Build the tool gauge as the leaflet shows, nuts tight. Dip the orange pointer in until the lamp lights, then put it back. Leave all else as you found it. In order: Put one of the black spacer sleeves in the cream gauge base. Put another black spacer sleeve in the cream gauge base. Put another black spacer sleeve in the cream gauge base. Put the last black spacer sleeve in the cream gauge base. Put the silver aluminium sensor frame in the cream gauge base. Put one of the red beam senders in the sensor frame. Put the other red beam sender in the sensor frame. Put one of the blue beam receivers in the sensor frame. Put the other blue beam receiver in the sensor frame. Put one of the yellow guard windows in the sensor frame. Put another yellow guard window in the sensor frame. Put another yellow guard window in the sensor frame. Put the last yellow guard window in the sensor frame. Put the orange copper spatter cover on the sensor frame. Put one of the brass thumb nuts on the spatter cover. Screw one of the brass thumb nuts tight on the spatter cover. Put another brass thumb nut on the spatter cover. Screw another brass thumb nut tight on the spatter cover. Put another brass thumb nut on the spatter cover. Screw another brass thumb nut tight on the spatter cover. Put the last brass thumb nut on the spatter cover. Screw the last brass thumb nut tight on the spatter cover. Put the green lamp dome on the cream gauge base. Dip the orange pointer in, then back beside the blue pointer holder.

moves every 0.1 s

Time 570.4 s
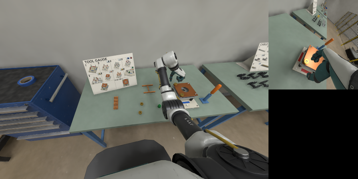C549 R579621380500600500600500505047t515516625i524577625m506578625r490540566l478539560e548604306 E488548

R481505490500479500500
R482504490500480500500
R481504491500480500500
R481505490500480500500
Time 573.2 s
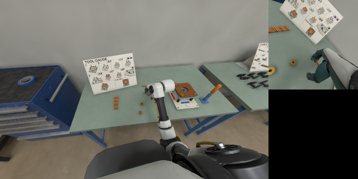C549 R528640357501600500453500588047t515516625i524577625m506578625r490540566l478539560e544631268 E488548

R481505492500480500500
R481505491500480501500
R481505491500480501500
R482505491500480500500
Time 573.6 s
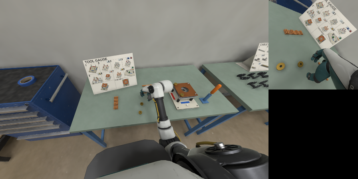C549 R521643354500600500430500571047t515516625i524577625m506578625r490540566l478539560e543631268 E488548

R482505491500480500500
R484505492500482500500
R486506493500485500500
R491509496500491500500
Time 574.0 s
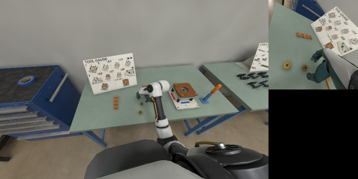C549 R515646351500600500415500553047t515516625i524577625m506578625r490540566l478539560e540630269 E488548

R496511498
R499507499
hold
R499499499
hold
